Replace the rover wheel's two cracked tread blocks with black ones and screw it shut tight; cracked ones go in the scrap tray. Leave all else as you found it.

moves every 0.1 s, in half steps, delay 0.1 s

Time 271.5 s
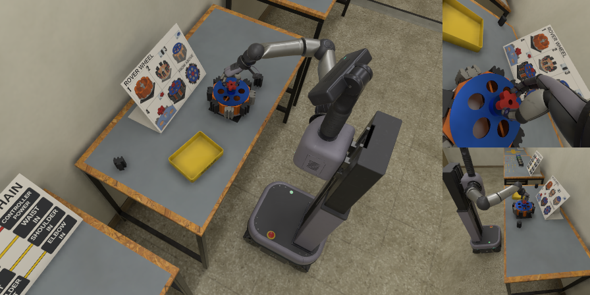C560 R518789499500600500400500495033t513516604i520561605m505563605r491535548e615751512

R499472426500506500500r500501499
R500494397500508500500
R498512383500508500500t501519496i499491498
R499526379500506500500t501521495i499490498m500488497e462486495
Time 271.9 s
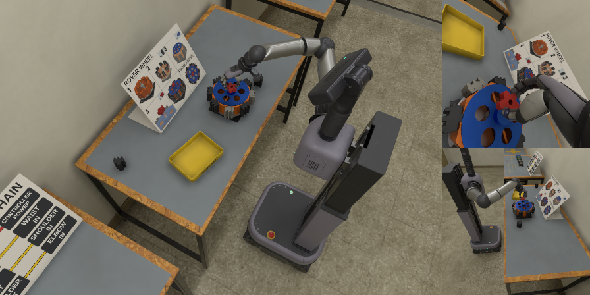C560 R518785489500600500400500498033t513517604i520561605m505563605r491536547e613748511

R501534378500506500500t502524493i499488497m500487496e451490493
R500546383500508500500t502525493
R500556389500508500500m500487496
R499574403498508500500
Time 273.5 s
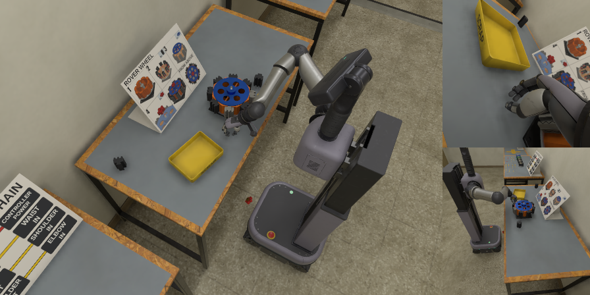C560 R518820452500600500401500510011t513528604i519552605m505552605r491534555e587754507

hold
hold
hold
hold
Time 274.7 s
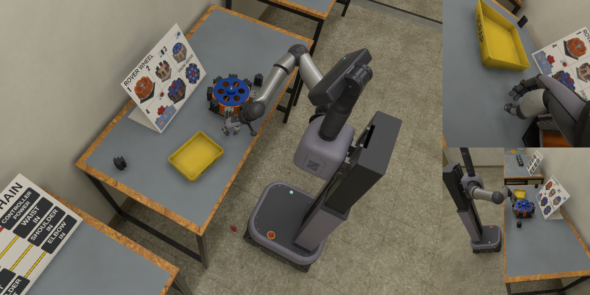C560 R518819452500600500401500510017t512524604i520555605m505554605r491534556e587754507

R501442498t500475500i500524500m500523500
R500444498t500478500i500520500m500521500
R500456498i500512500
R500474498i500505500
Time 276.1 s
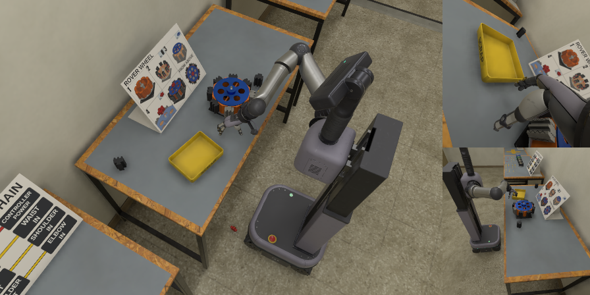C560 R517808442500600499400500506078t512494605i520584606m505584605r491534556e586747499

B467547545
B464551549
B463552552
B463551552
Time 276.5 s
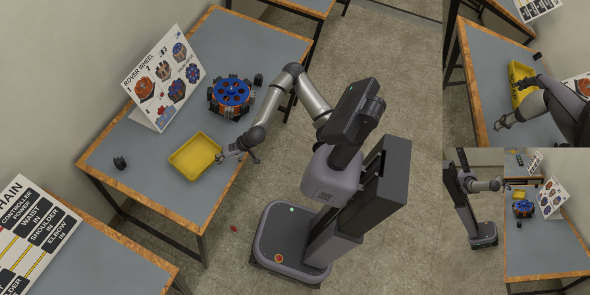C560 R515808405500600500400500493078t512494605i520584606m505584605r491534556e576747471

B465549549
B468545545
B472540539
B478532531
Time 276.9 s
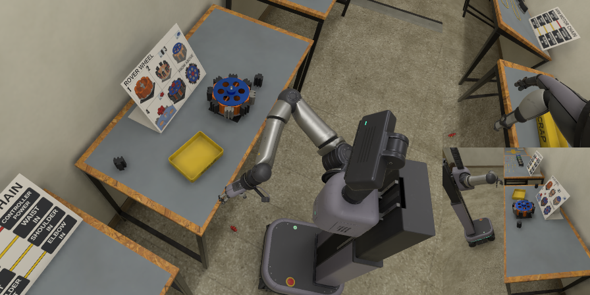C560 R519808364500600500402500478078t512494605i520584606m505584605r491534556e570747439

B485523522
B492512512
hold
R499500504
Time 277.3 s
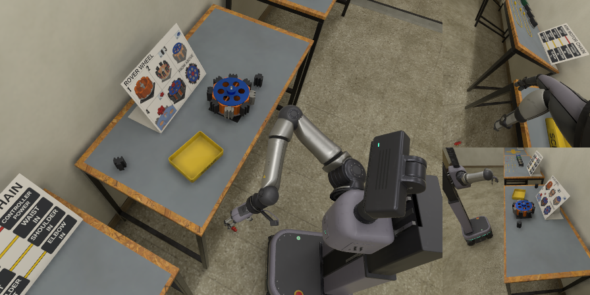C560 R523808345500600500404500471078t512494605i520584606m505584605r491534556e568747423

hold
hold
hold
R501500498
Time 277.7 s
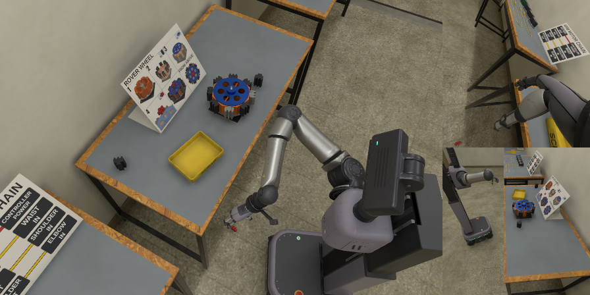C560 R523808346500600500404500471078t512494605i520584606m505584605r491534556e568747423

R500504500
R500512498e500512500
R501520498e500522500
R501528498e500532500
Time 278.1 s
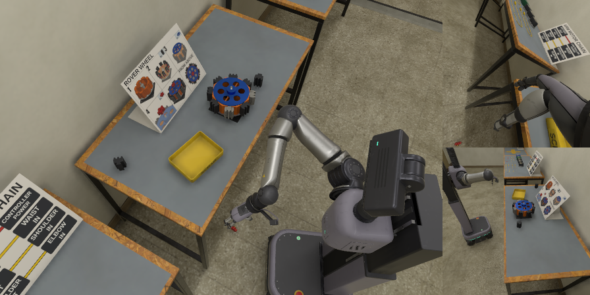C560 R523809346500600500404500471078t512494605i520584606m505584605r491534556e568747423

R501534498e500536500
R500542498e500544500
R500550498e500550500
R500558498e500554500
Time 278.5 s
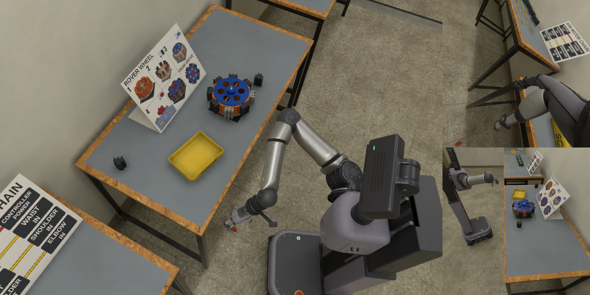C560 R523815346500600500404500471078t512494605i520584606m505584605r491534556e568754423

R501564498e498558499
R501562498e498558500
R501554498e500554500
R500552498e500554500
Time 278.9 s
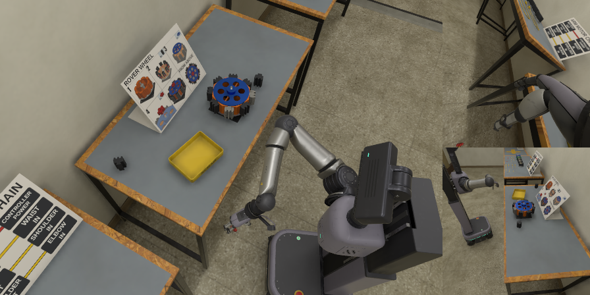C560 R523825346500600500404500471078t512494605i520584606m505584605r491534556e568764423

R500554500e500556500
R500552500e500554500
R502550500e500552500
R501548498e500548500
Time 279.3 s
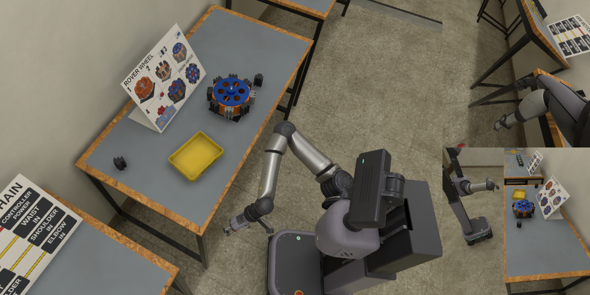C560 R523835346500600500404500471078t512494605i520584606m505584605r491534556e568773423

R501548498e500548500
R500546498e500548500
R500546498e500548500
R500546498e500548500
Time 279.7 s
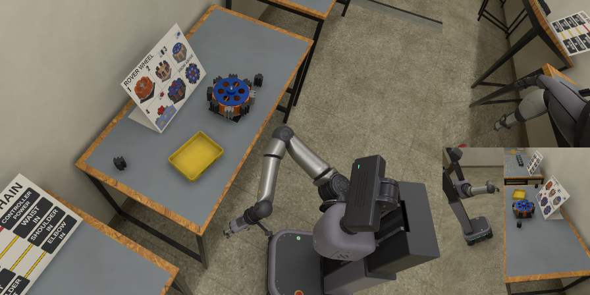C560 R523843346500600500404500471078t512494605i520584606m505584605r491534556e568782423

R501548498e500548500
R501548498e500548500
R501548498e500550500
R500552498e500552500
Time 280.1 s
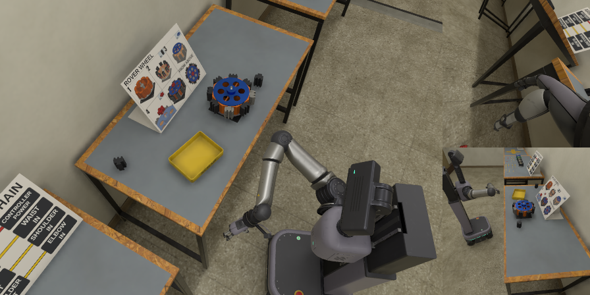C560 R523852346500600500404500471078t512494605i520584606m505584605r491534556e568790423

R500552500e500554500
R500550500e500550500
R502548500e500548500
R501544498e500546500
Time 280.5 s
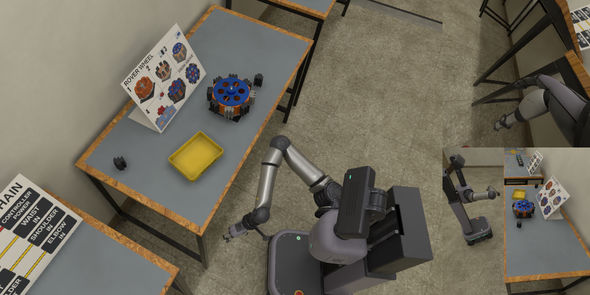C560 R523861346500600500404500471078t512494605i520584606m505584605r491534556e568799423

R501544498e500546500
R500544498e500546500
R500546498e500546500
R500546498e500548500
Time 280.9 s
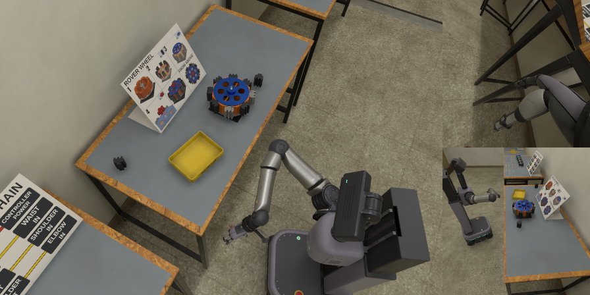C560 R523869346500600500404500471078t512494605i520584606m505584605r491534556e568807423

R502550500e500550500
R502548500e500548500
R502546500e500546500
R500544498e500544500
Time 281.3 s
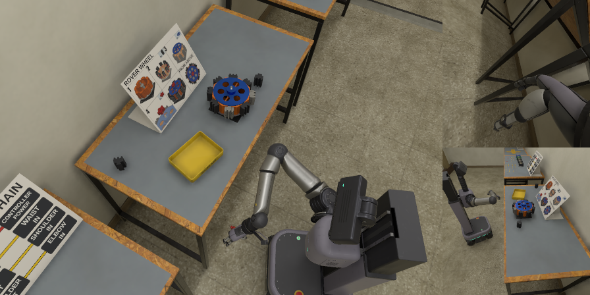C560 R523878346500600500404500471078t512494605i520584606m505584605r491534556e568816423

R500542498e500546500
R500544498e500546500
R500544498e500546500
R500546500e500548500
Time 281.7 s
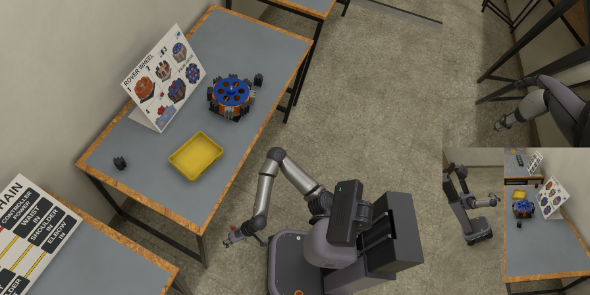C560 R523885346500600500404500471078t512494605i520584606m505584605r491534556e568824423

R502544500e500546500
R502542500e500544500
R501540498e500542500
R500542498e500542500
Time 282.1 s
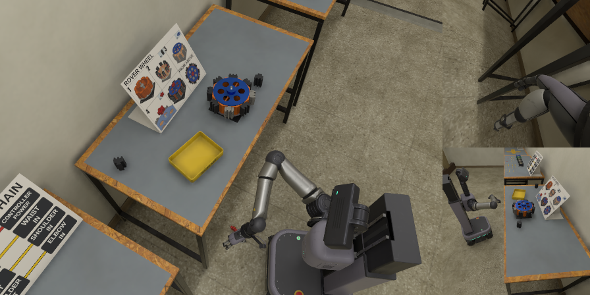C560 R523893346500600500404500471078t512494605i520584606m505584605r491534556e568832423

R500542498e500544500
R500544500e500544500
R500542500e500542500
R500538500e502540500
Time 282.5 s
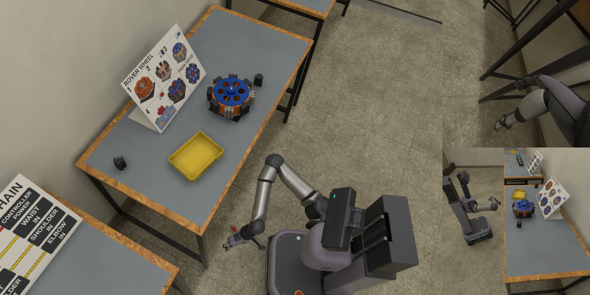C560 R523901346500600500404500471078t512494605i520584606m505584605r491534556e568839423

R500532498e504540501
R501524498e502532500
R500514498e500522500
Re500508500
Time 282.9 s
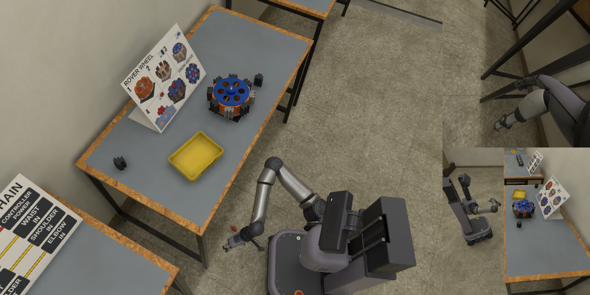C560 R523907346500600500404500471078t512494605i520584606m505584605r491534556e568846423

hold
hold
R502500500
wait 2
R500502500
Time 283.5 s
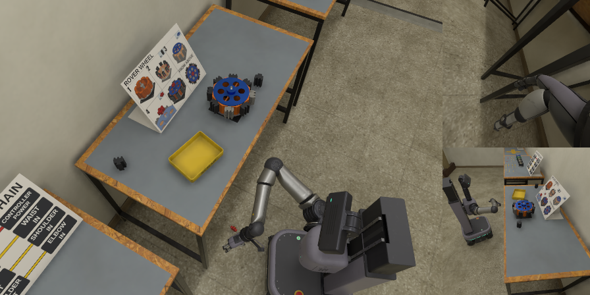C560 R523908346500600500404500471078t512494605i520584606m505584605r491534556e568847423

R500510498e500510500
R500524498e500524500
R500540498e500540500
R500554500e498552500
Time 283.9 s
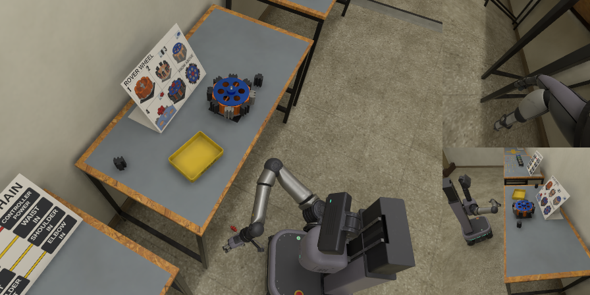C560 R523910346500600500404500471078t512494605i520584606m505584605r491534556e568849423

R500560500e498556500
R502560500e498556500
R501554498e500552500
R501552498e500552500
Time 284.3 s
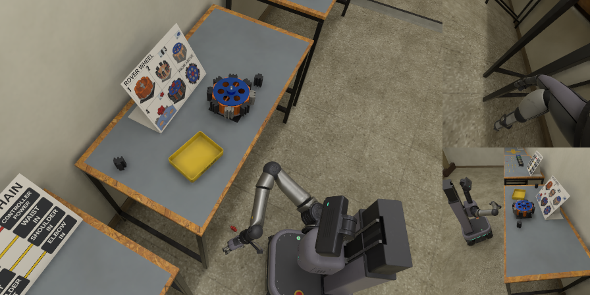C560 R523921346500600500404500471078t512494605i520584606m505584605r491534556e568858423

R500554498e500554500
R500554500e500556500
R500554500e500554500
R500546500e502550501
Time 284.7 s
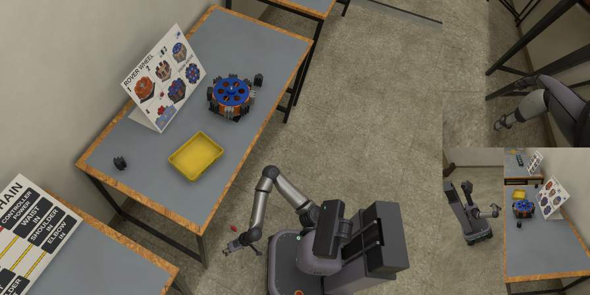C560 R523930346500600500404500471078t512494605i520584606m505584605r491534556e568867423

R500534500e502542501
hold
hold
hold
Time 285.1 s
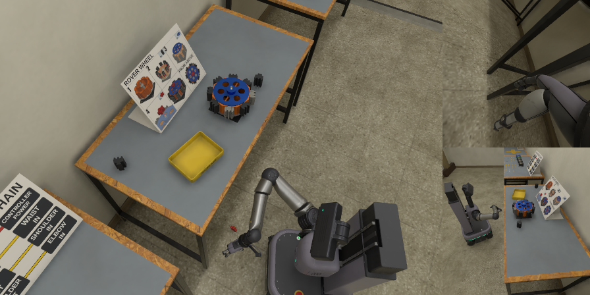C560 R523936346500600500404500471078t512494605i520584606m505584605r491534556e568875423

hold
R502514508504506501500
R503528520511512502500
R505550538517520504500
R506566552524528505500
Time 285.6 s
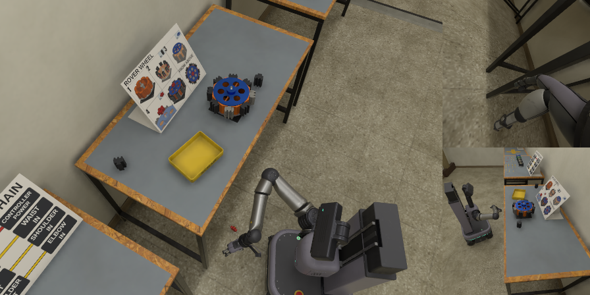C560 R523938347500600502403500474078t512494605i520584606m505584605r491534556e568875423

R508576560528532504500
R507580562530534503500
R507582564530534503500e475540483
R507582564529534501500
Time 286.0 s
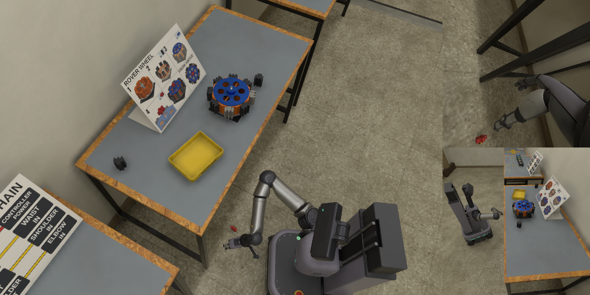C560 R524950358500599517400501492078t512494605i520584606m505584605r491534556e565879421

R505582565529534499500
R505582565531534499500
R505584565530534497500
R505584565530534495500
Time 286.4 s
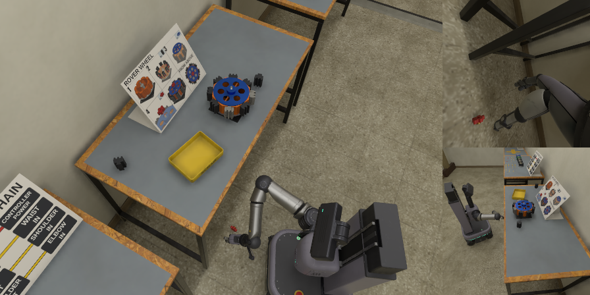C560 R525964370505594533401501513078t512494605i520584606m505584605r491534556e560886417

R503584565529536493500
R503582565529536491500e483562471
R503582565528534489500
R504584567528534487500
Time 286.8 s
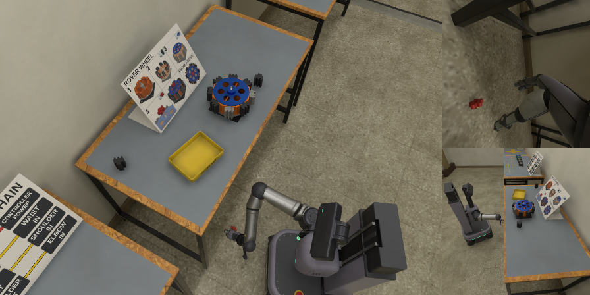C560 R526979382517586547406500534078t512494605i520584606m505584605r491534556e556895412

R504588567528534487500
R503592565526532488500
R503600557522528489500e500582459
R503604545516522490500e506586455
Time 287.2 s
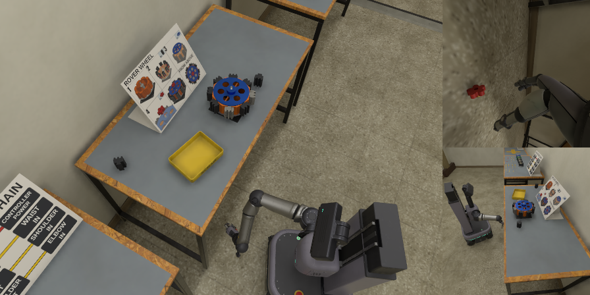C560 R527994394535576555415500553078t512494605i520584606m505584605r491534556e554906406

R503588528509514494500e509576461
R501564514
R499536504502502500500
R498520500
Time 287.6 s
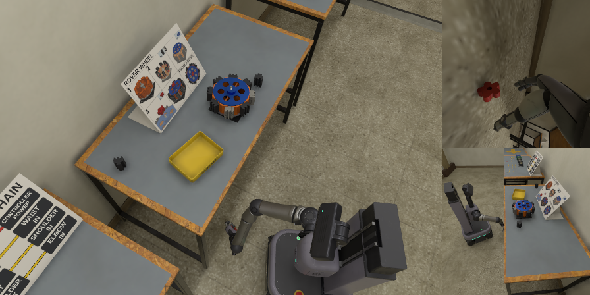C560 R528999400544570556421500562078t512494605i520584606m505584605r491534556e555919399

hold
R500502500
hold
hold
hold
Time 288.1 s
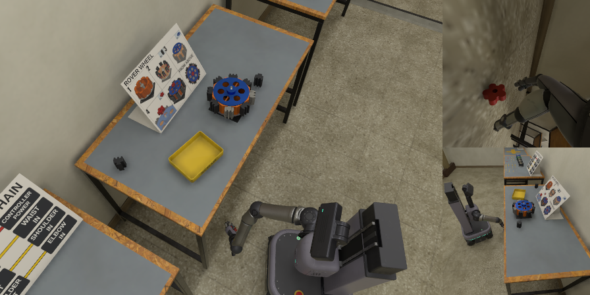C560 R528999400544569557421500562078t512494605i520584606m505584605r491534556e556922397

hold
hold
R499498502
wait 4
Ri499501500m500495500
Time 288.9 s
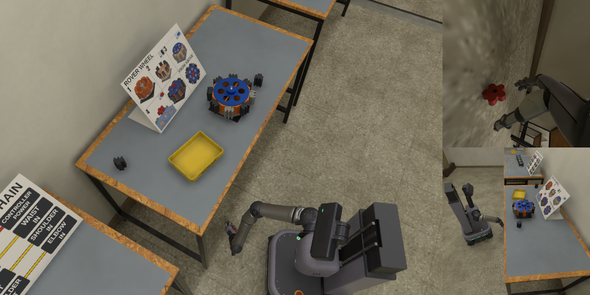C560 R528999400544569557421500562078t512494605i520584606m505584605r491534556e556921397

Rt500498499i497503499m499477495
Rt501496499i495504499m499458477
Ri494503499m500461464
Rt500497499i496502499m500478467
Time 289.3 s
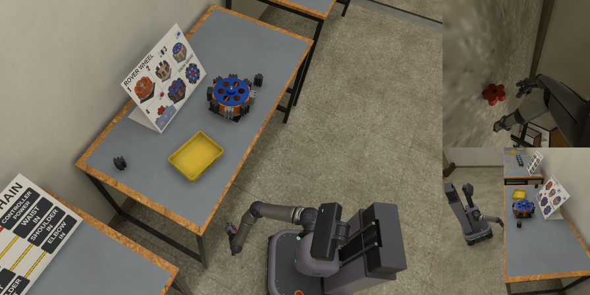C560 R528999400544569557421500562065t513491604i516588605m505550591r491534556e556921397

Rm500493481
Rm501498494
Rm500499496
R500502498t500509501i500496501
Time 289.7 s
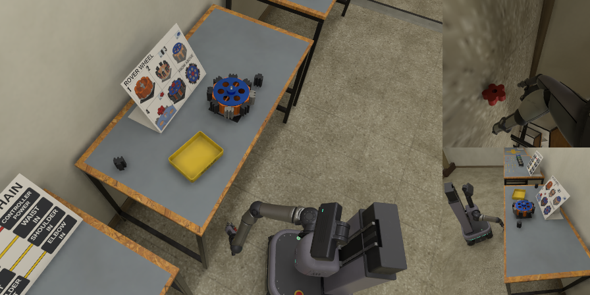C560 R528999400544569557421500562061t513490603i513589604m505537565r491534556e556921397

R496524499t500517501i500488501
R493546498i500489501
R494554499t500513500i500487500
R496548499t500514500i500487500
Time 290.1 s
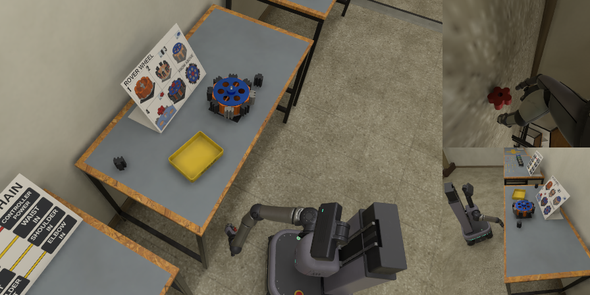C560 R527999400545569557421500562039t513505604i513577605m505536563r491534556e556924395

R498534499t500515500i500487500
R500520500t500502500i500488500
Rt500503500i500495500m501500499r500500499
Rt501512498i501489498m501500497r500500497
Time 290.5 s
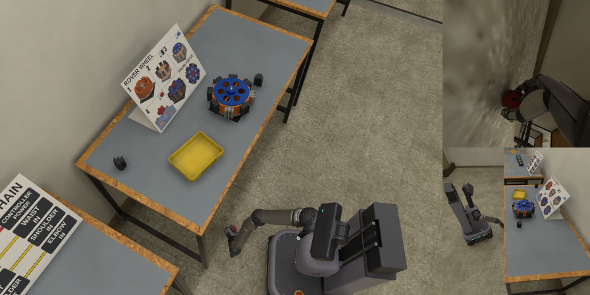C560 R526999400545569557421500562022t512515605i513563605m505536563r491534556e558930390

R500500500t502521495i502483496
Rt501515497i501487497m500500497
Rt501509499i501491499m500500497r500500498
Rt501510498i501490498r500500498
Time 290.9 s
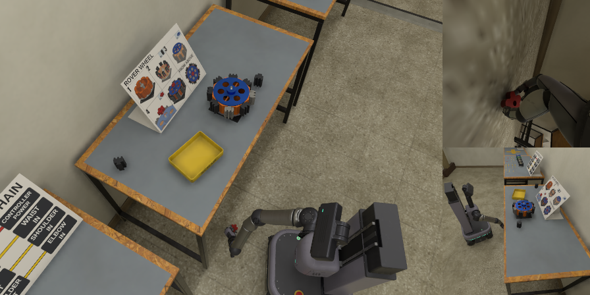C560 R526999400544569557421500562016t512520604i513560605m506536559r491534553e558930389

Rt502507499i501493499m500500497r500500498
Rt502509498i501492498r500500498
Rt502511498i501490498m500500497r500500498
Rt502513497i502488497r500501498
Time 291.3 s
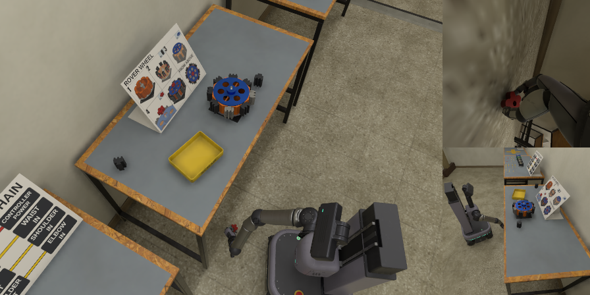C560 R526999400544569557421500562017t512519604i513561605m506536556r492534550e558930389

R500500500t502515497i502486497m500500498r500501498
Rt502516496i502484496m500501498r500501498
Rt502517496i502483496
Rt502519495i502482495m500501499r500501499
hold
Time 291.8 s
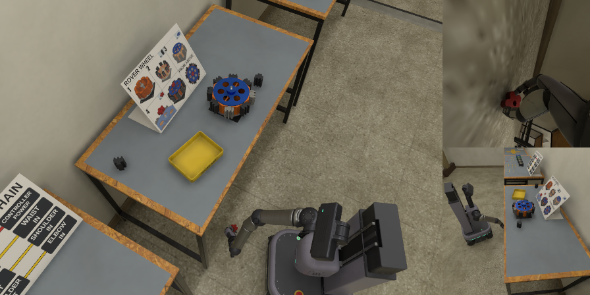C560 R526999400544569557421500562016t512520604i513560605m506537553r491535547e558930389

R500498500
R500482500
R500460500
R501430496498498500500t502512497i502488497e483444547
